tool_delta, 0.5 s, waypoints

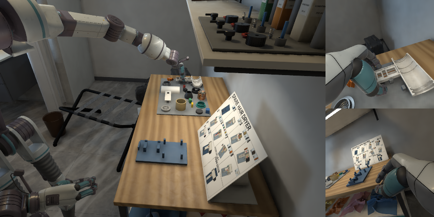R -272 661 481, 40 50 77, 92 -25 -32, 6, tips 22 45 153, 30 71 155, 6 71 154. L 176 676 1458, 34 94 -2, -5 0 -100, 58, tips 22 -19 153, 30 -97 155, 6 -97 154. Base. Camera 728, 1 56 83, 100 -2 0

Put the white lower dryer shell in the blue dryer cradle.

R500500500500500500501t500501499i500500500m500500500 L500500500500500500488t500494500i500507500m500505500 B500500500
